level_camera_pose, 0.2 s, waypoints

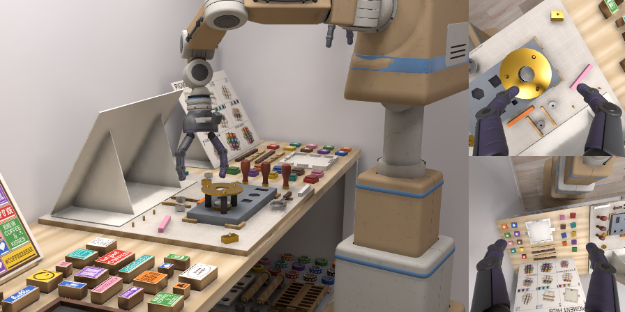R 317 139 2068, 0 100 0, -56 0 -83, 126, tips 0 -74 146, 0 74 147. L -71 415 1560, 7 96 -25, -81 -10 -57, 95, tips 0 58 147, 0 -54 147. Base. Camera 540, 0 23 97, 100 -1 0
R579535767500600500444500417126t500500500i500500500 L482604640507596475419490443095t500500500i500500500 B500500500

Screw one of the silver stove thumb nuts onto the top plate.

L479605642505598480449486415081t500495499i500512500
